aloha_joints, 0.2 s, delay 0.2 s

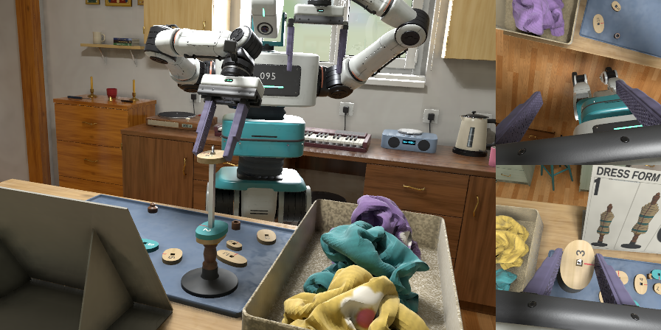R joints 110 13 -104 63 -102 80 -106, 692 -138 300, 53 -22 -82, -40 -92 -1, 56. L joints 127 31 -70 105 -45 115 -90, 280 120 455, 0 0 -100, 0 -100 0, 128. Torso joints 399. Base. Camera 1606 -98 514, -97 3 -25, 2 100 4
[2.215, 0.546, -1.218, 1.825, -0.786, 2.005, -1.575, 1.00, 1.911, 0.223, -1.813, 1.098, -1.788, 1.389, -1.844, 0.44, 0.399, 0.000, 0.000, 0.000]

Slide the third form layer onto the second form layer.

[2.215, 0.547, -1.218, 1.825, -0.786, 2.005, -1.575, 1.00, 1.874, 0.230, -1.832, 1.125, -1.816, 1.357, -1.806, 0.36, 0.399, 0.000, 0.000, 0.000]
